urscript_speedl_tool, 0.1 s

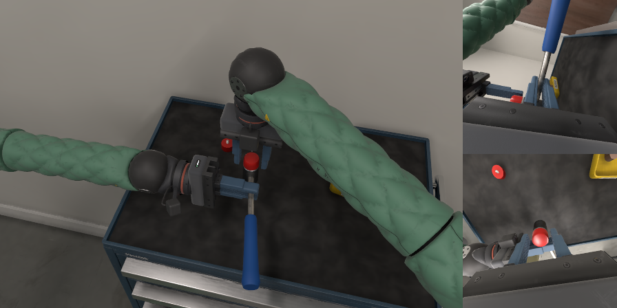R 39 652 525, -1 100 0, 97 1 -24, 43. L 41 693 477, 97 0 -23, 0 100 0, 10. Camera 817, 0 77 64, 100 0 0

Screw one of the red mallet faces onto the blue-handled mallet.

speedl(in_tool([0.000, 0.003, -0.003, -0.04, 0.00, -1.24]), a=5) # right
rq_move(156) # right
speedl(in_tool([0.000, 0.000, 0.000, 0.00, 0.00, 0.00]), a=5) # left
rq_move(254) # left
